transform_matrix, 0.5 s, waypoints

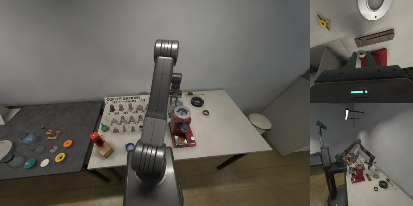R 541 -217 129, -27 6 -96, -21 -98 0, 29. Base. Camera -88 -8 817, 69 -6 -73, -8 -100 0
matrix: 0.940 -0.210 -0.267 0.541 -0.203 -0.978 0.055 -0.217 -0.273 0.002 -0.962 0.129; gripper: 0.029
base: 0.000 0.000 0.000

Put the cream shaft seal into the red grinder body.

matrix: 0.940 -0.210 -0.269 0.511 -0.203 -0.978 0.055 -0.223 -0.275 0.002 -0.961 0.287; gripper: 0.028
